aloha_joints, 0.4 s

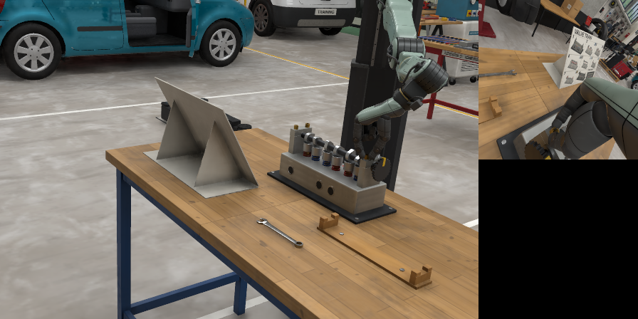R joints -8 63 33 -37 -106 101, 795 -28 1043, 1 -1 -100, -18 -98 1, 0, tips 18 42 148, 22 68 149, 8 54 75, -13 52 68. Torso joints 703. Base. Camera 2314 -58 1549, -92 -20 -35, -23 97 7
[-0.136, 1.105, 0.582, -0.645, -1.848, 1.759, 0.00, 0.018, 0.042, 0.148, 0.022, 0.068, 0.149, 0.008, 0.054, 0.075, -0.013, 0.052, 0.068, 0.703, 0.000, 0.000, 0.000]

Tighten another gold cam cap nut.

[-0.132, 1.149, 0.493, -0.626, -1.836, 1.814, 0.00, 0.025, 0.063, 0.141, 0.025, 0.050, 0.142, 0.008, 0.053, 0.076, -0.013, 0.052, 0.068, 0.703, 0.000, 0.000, 0.000]
